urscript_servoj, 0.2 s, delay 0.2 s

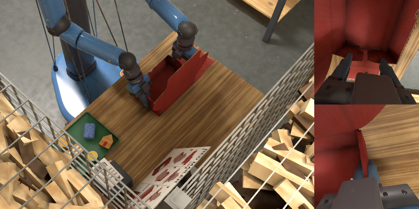R joints -15 -4 94 -9 -58 17, 515 -131 818, 53 0 -85, 1 -100 0, 12. L joints -15 14 86 0 -100 -74, 506 98 865, 0 0 -100, -100 0 0, 70. Torso joints 747. Base. Camera 1129 -846 2503, -30 38 -87, 74 67 4
servoj([-0.2596, -0.0715, 1.6333, -0.1598, -1.0210, 0.2958]) # right
rq_move(222) # right
servoj([-0.2670, 0.2413, 1.5084, 0.0032, -1.7464, -1.2995]) # left
rq_move(64) # left
set_torso([0.747])
set_base([0.000, 0.000, 0.0000])

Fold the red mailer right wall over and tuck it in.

servoj([-0.2529, -0.0574, 1.5502, -0.1610, -0.9541, 0.3008]) # right
rq_move(227) # right
servoj([-0.2646, 0.2512, 1.4716, 0.0048, -1.7300, -1.3021]) # left
set_torso([0.746])
